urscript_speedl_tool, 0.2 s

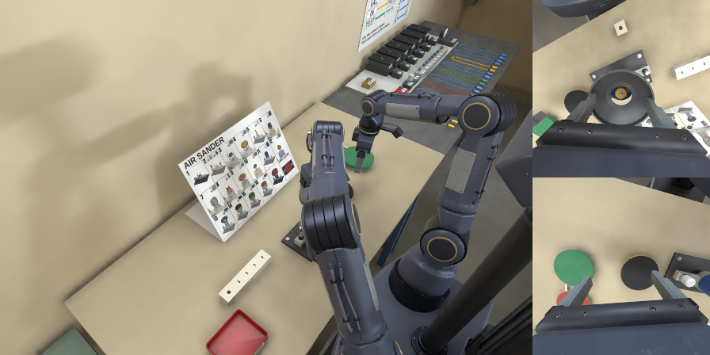R 320 819 882, 0 100 0, -37 0 -93, 107. L 149 776 683, 1 100 0, -93 1 -37, 89. Base. Camera 969, -1 72 70, 100 1 0

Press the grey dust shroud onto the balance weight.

speedl(in_tool([0.000, 0.000, 0.000, 0.00, 0.00, 0.00]), a=5) # right
rq_move(6) # right
speedl(in_tool([0.002, 0.003, 0.024, 0.00, 0.00, 0.00]), a=5) # left
rq_move(39) # left
set_base([0.000, 0.000, 0.00])
